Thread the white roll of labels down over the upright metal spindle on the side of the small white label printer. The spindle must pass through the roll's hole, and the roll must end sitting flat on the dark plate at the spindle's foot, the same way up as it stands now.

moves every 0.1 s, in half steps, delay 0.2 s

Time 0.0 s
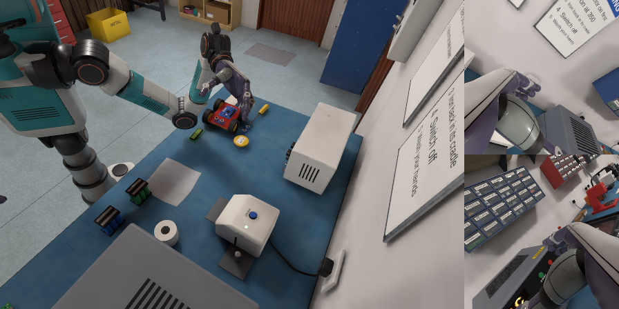C549 R388615301596517478480487403093t515490622i521603619m504605623r487605619l472601598e300676355 L503595374466514407407482531093t515510622i521397619m504395623r487394619l472399598e464660439

hold
R500494500e509500507 L500496500
R500484502e524498520 L500486502e500486500
R500474502e533490529 L498472502e500474502
R498462502e533478529 L498462502e500464502
R498454502e534468522 L498452502e503456504
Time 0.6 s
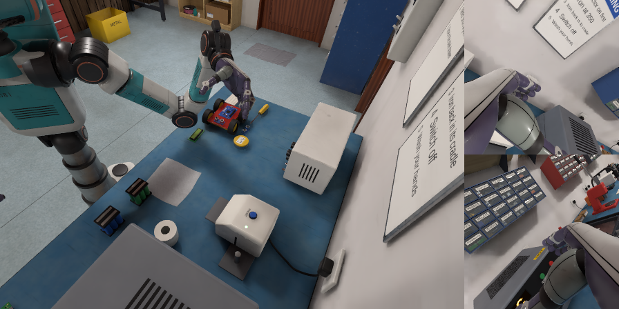C549 R388612301596517478480487403093t515490622i521603619m504605623r487605619l472601598e305675358 L503592374466514407407482531093t515510622i521397619m504395623r487394619l472399598e464656439

R498448500e535464516 L500448500e507452503
R500450500e531464513 L500452500e504454501
R500456500e521464515 L500456500e500458502
R500460500e515464516 L498458500e498460502
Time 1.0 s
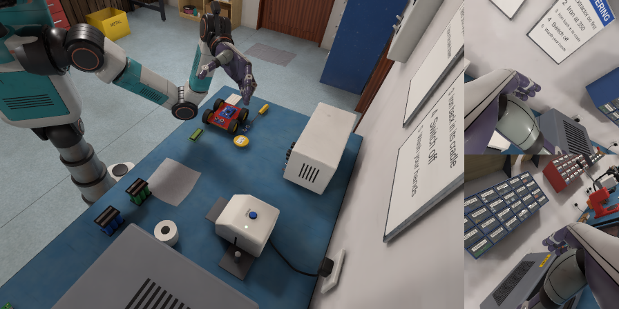C549 R388601301596517478480487403093t515490622i521603619m504605623r487605619l472601598e312667362 L503581374466514407407482531093t515510622i521397619m504395623r487394619l472399598e465646440

R500460500e515462516 L498460500e498462500
R500460500e515462516 L500460500e498462500
R500460500e513462514 L500460500e498460500
R500458500e515462514 L500458500e500460500
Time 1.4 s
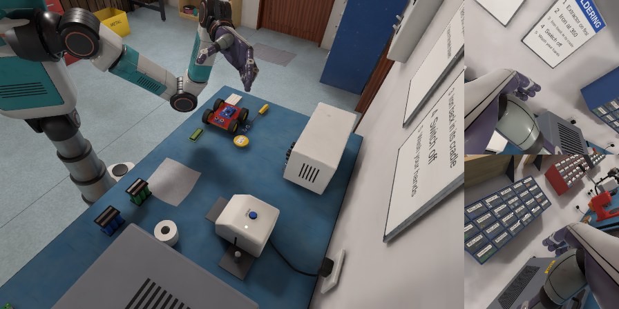C549 R388592301596517478480487403093t515490622i521603619m504605623r487605619l472601598e316658365 L503572374466514407407482531093t515510622i521397619m504395623r487394619l472399598e465637440

R498458500e517460513 L500458500e500458500
R498460500e515462514 L500460500e498460500
R500460500e515462514 L500460500e498462500
R500462500e519462515 L500460500e498462500
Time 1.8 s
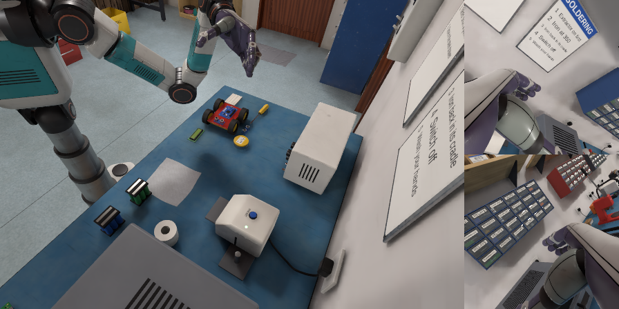C549 R388582301596517478480487403093t515490622i521603619m504605623r487605619l472601598e319649368 L503563374466514407407482531093t515510622i521397619m504395623r487394619l472399598e465627440

R500468500e518464521 L500466500e496466501
R500476500e515470526 L500478502e490474500
Re514484520 L498488502
L498496500
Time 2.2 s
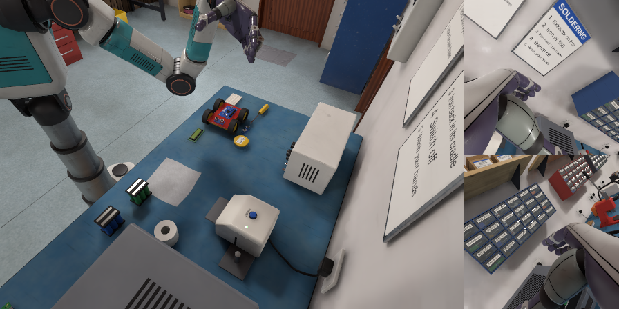C549 R388575301596517478480487403093t515490622i521603619m504605623r487605619l472601598e322641373 L503555374466514407407482531093t515510622i521397619m504395623r487394619l472399598e464620440

hold
hold
hold
L491514485506496487500
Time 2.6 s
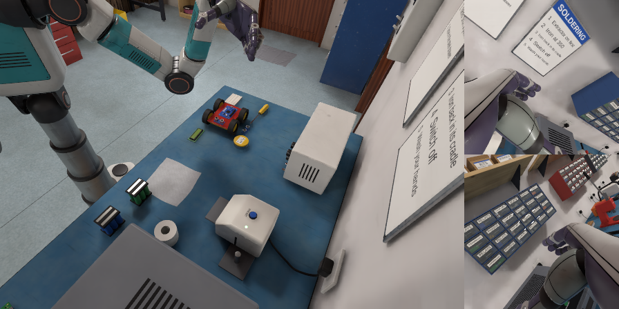C549 R388575301596517478480487403093t515490622i521603619m504605623r487605619l472601598e323641374 L503556374466515407407482531093t515510622i521397619m504395623r487394619l472399598e464620440

L482532465511494472500
L471548450515492459500
L467560441519492448500
L465566441519494444500
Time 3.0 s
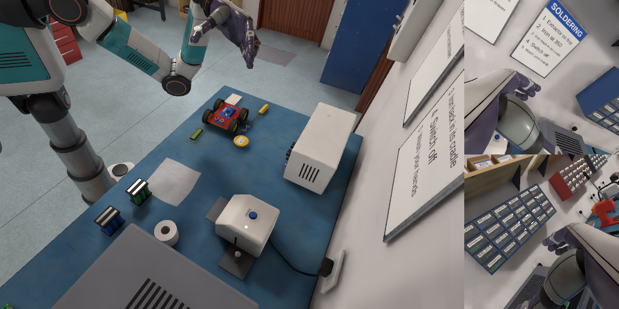C549 R388575301596517478480487403093t515490622i521603619m504605623r487605619l472601598e323641374 L500563367474528408404498527093t515510622i521397619m504395623r487394619l472398598e459624440

L464570445514498443500
L465574449512504441500
L466576455510510439500t500498500i500501501m500502500r500502500l500501501
L465576461508512442500t500495500i500504501m500505500r500505500l500503502
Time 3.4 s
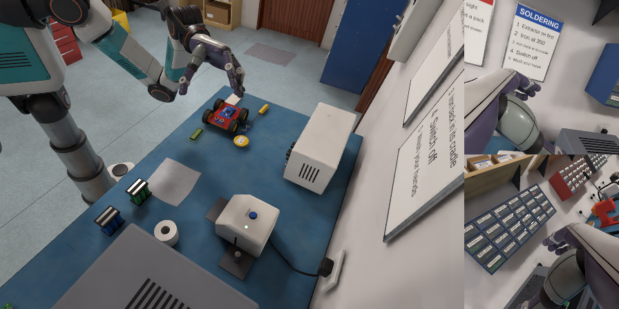C549 R388575301596517478480487403093t515490622i521603619m504605623r487605619l472601598e323641374 L493579354492547412411537528093t515510622i521397619m504395623r487394619l472398598e445633443

L466574465508514442500t500488502i500506502m500503501
L464572468508518442500t500499500i500499500m500501500r500501500l500501500
L463572472509520444500t500501499i500501500m500501499r500501500l500501500e501466577
L465576476509520444500t500486500i500505501m500505500e535444585
